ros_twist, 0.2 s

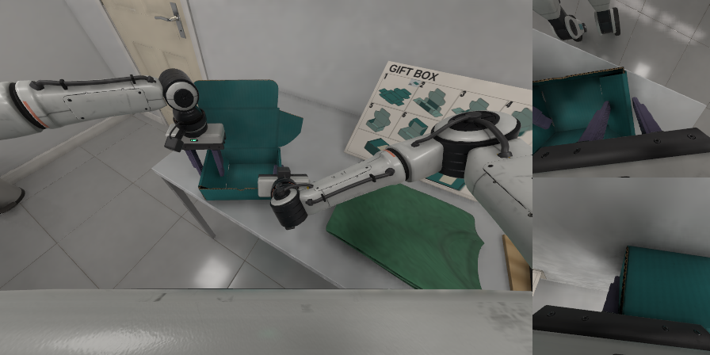R 514 -42 29, 83 1 -56, -1 100 0, 8. L 483 171 56, 0 0 -100, -1 100 0, 52. Base. Head 0 54. Camera 143 0 496, 58 0 -81, 0 -100 0

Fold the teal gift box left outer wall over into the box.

right_twist: {linear: {x: 0.000, y: 0.000, z: 0.000}, angular: {x: 0.00, y: 0.00, z: 0.00}}
right_gripper: {position: 0.000}
left_twist: {linear: {x: -0.002, y: 0.001, z: -0.002}, angular: {x: 0.02, y: 0.00, z: 0.00}}
left_gripper: {position: 0.046}
cmd_vel: {linear: {x: 0.000, y: 0.000}, angular: {z: 0.00}}
head: {pan: 0.00, tilt: 0.00}
